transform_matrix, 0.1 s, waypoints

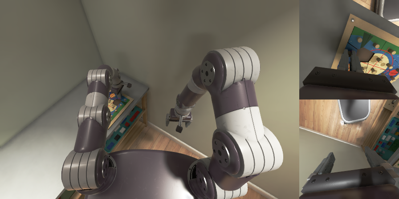R 327 -124 922, 0 0 -100, 0 100 0, 94. L 588 256 790, 0 0 -100, -95 30 0, 11. Base. Camera 12 4 1608, 56 3 -83, 6 -100 0
right matrix: -1.000 0.000 -0.002 0.327 0.000 1.000 0.000 -0.124 0.002 0.000 -1.000 0.922; gripper: 0.094
left matrix: -0.301 -0.954 -0.002 0.588 -0.954 0.301 0.002 0.256 -0.001 0.002 -1.000 0.790; gripper: 0.011
base: 0.000 0.000 0.000

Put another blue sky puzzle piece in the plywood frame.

right matrix: -1.000 0.000 -0.001 0.327 0.000 1.000 0.000 -0.124 0.001 0.000 -1.000 0.923
left matrix: -0.300 -0.954 -0.002 0.589 -0.954 0.300 0.002 0.256 -0.001 0.003 -1.000 0.789; gripper: 0.026
base: -0.001 0.000 0.000
